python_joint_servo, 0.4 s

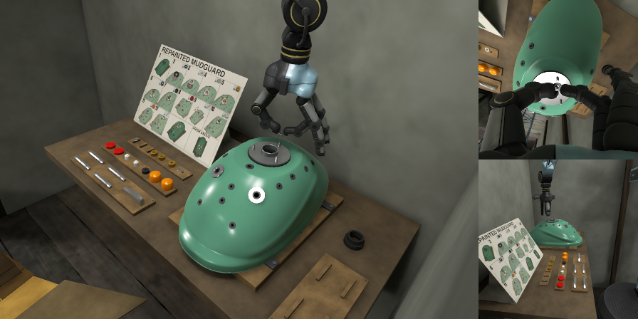R joints -17 64 -41 95 57 44 18, 747 -130 236, 0 0 -100, 34 -94 0, 8, tips 0 -18 158, 30 101 174, 0 13 159, -30 100 173. Torso joints 763. Base. Camera 148 -490 626, 64 52 -57, 66 -74 7
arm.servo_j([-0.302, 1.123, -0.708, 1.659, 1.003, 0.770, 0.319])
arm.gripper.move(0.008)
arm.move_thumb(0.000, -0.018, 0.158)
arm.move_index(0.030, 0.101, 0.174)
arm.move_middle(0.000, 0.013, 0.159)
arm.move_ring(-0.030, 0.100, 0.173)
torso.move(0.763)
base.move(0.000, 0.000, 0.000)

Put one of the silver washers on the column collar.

arm.servo_j([-0.298, 1.138, -0.701, 1.651, 1.014, 0.759, 0.315])
arm.gripper.move(0.000)
arm.move_thumb(0.000, -0.015, 0.156)
arm.move_middle(0.000, 0.009, 0.157)
